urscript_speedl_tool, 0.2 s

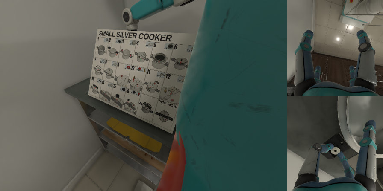R -64 198 642, 0 100 1, -42 1 -91, 17, tips 0 -15 122, 88 0 115, 0 16 122, -88 0 115. L -342 126 -232, 0 100 0, 87 0 50, 126, tips 0 73 123, 73 0 123, 0 -73 123, -73 0 123. Base. Head -60 38. Camera 293, 0 62 79, 100 0 0

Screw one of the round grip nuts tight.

speedl(in_tool([0.000, -0.002, 0.001, 0.01, 0.01, 1.30]), a=5) # right
rq_move(251) # right
set_thumb([0.000, 0.000, 0.000]) # right
set_index([0.000, 0.000, 0.000]) # right
set_middle([0.000, 0.000, 0.000]) # right
set_ring([0.015, 0.000, 0.012]) # right
speedl(in_tool([0.000, 0.000, 0.000, 0.00, 0.00, 0.00]), a=5) # left
rq_move(0) # left
set_thumb([0.000, 0.000, 0.000]) # left
set_index([0.000, 0.000, 0.000]) # left
set_middle([0.000, 0.000, 0.000]) # left
set_ring([0.000, 0.000, 0.000]) # left
set_base([0.000, 0.000, 0.00])
set_head([0.00, 0.00])
